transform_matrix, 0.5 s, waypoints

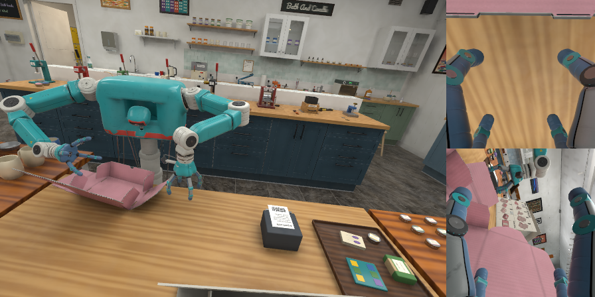R 411 -112 974, 27 96 10, 81 -28 51, 126, tips 0 -73 123, 72 0 124, 0 73 123, -73 0 123. L 478 310 908, 0 0 -100, -86 -51 0, 105, tips 0 59 123, 59 0 123, 0 -59 123, -59 0 123. Base. Camera 1126 427 1387, -91 2 -41, -2 100 9
right matrix: -0.520 0.809 0.274 0.411 0.061 -0.285 0.957 -0.112 0.852 0.514 0.099 0.974; gripper: 0.126; thumb: 0.000 -0.073 0.123; index: 0.072 0.000 0.124; middle: 0.000 0.073 0.123; ring: -0.073 0.000 0.123
left matrix: 0.508 -0.861 -0.002 0.478 -0.861 -0.508 -0.003 0.310 0.002 0.003 -1.000 0.908; gripper: 0.105; thumb: 0.000 0.059 0.123; index: 0.059 0.000 0.123; middle: 0.000 -0.059 0.123; ring: -0.059 0.000 0.123
base: 0.000 0.000 0.000

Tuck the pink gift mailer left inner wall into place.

right matrix: -0.520 0.808 0.275 0.435 0.062 -0.285 0.956 -0.117 0.852 0.515 0.098 0.959; thumb: 0.000 -0.072 0.124; index: 0.072 0.000 0.123; ring: -0.072 0.000 0.123
left matrix: 0.507 -0.862 -0.001 0.477 -0.862 -0.507 -0.003 0.310 0.002 0.002 -1.000 0.907; index: 0.060 0.000 0.123; middle: 0.000 -0.059 0.124
